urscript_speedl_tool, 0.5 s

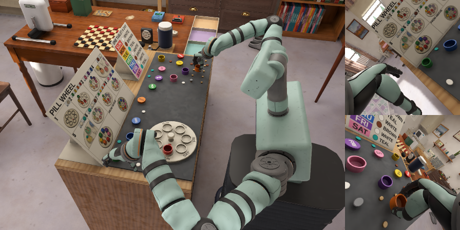R 144 828 1165, 0 100 1, -45 -1 90, 30, tips 13 19 104, 18 61 105, 3 62 105. L -167 765 503, 0 100 0, 96 0 -27, 81, tips 13 10 103, 18 -89 104, 3 -89 105. Camera 881, 1 72 70, 100 -1 0

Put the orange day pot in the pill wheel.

speedl(in_tool([0.167, -0.099, -0.044, 0.01, 0.02, -0.33]), a=5) # right
rq_move(202) # right
set_thumb([-0.004, -0.040, 0.016]) # right
set_index([0.001, 0.025, 0.009]) # right
set_middle([-0.001, 0.015, 0.005]) # right
speedl(in_tool([0.000, 0.000, 0.000, 0.00, 0.00, 0.00]), a=5) # left
rq_move(0) # left
set_thumb([0.000, 0.000, 0.000]) # left
set_index([0.000, 0.000, 0.000]) # left
set_middle([0.000, 0.000, 0.000]) # left
